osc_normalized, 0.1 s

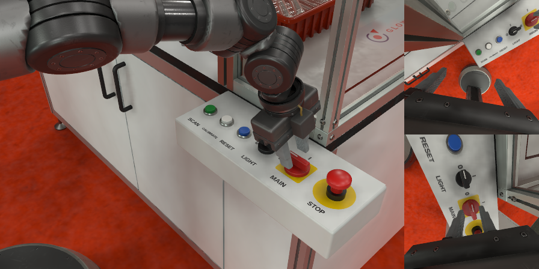R 715 -11 37, 24 13 -96, 67 70 26, 33. L 523 179 185, 0 0 -100, 0 -100 0, 110. Camera 617 -609 573, -8 77 -64, 100 7 -3

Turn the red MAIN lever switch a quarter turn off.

[-0.028, -0.019, 0.045, 0.000, 0.000, 0.000, 0.19, 0.000, 0.000, 0.000, 0.000, 0.000, 0.000, -1.00]
